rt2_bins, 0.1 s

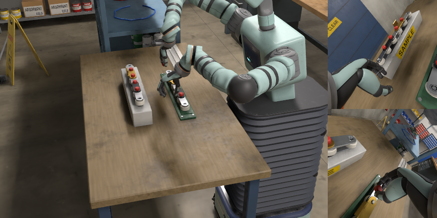R 458 -216 114, 0 18 -98, 3 -98 -18, 10, tips 13 28 104, 20 52 105, 5 49 105. L 504 100 133, 0 0 -100, -94 34 0, 30, tips 13 -18 104, 20 -60 106, 5 -61 105. Base. Camera 771 1465 936, -15 -83 -53, -98 20 -4

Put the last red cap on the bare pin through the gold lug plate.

0 123 130 123 129 128 127 255 128 128 128 128 128 128 128 128 128 128 128 128 128 128 128 160 128 128 128 128 128 128 128 128 128 128 128 128
